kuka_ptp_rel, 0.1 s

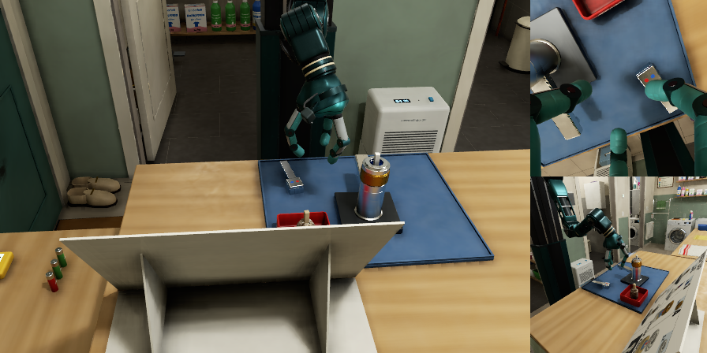R joints 18 21 93 28 -84 139, 531 -90 1015, 1 0 -100, -88 -47 -1, 59, tips 0 -38 152, 33 19 152, -33 19 152. Torso joints 844. Base. Camera 1336 -332 1546, -80 13 -58, 16 99 0

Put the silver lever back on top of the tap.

PTP_REL {A1 1.68, A2 -1.14, A3 -1.74, A4 1.31, A5 1.03, A6 -3.69}
GRIP(59.6)
